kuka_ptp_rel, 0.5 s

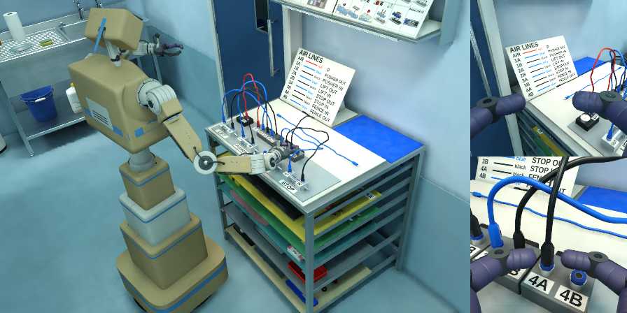R joints -3 39 24 68 -44 17 111, 476 -522 86, 94 25 -23, 26 -97 0, 21, tips 0 -19 130, 0 18 131. L joints 29 42 3 120 -58 -2 161, 479 196 377, 63 -77 -9, -77 -64 0, 40, tips 0 29 130, 0 -28 131. Torso joints 585. Base. Camera -694 -1556 1157, 51 63 -58, 72 -68 -10

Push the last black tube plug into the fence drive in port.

R: PTP_REL {A1 -8.47, A2 4.96, A3 15.25, A4 23.49, A5 -6.98, A6 -8.83, A7 19.82}
R: GRIP(40.3)
R: SET_thumb({thumb_x 0.0, thumb_y -7.0, thumb_z 1.0})
R: SET_index({index_x 0.0, index_y 7.1, index_z 0.0})
L: PTP_REL {A1 0.02, A2 -0.08, A3 -0.12, A4 -0.22, A5 0.03, A6 0.00, A7 -0.21}
L: GRIP(39.7)
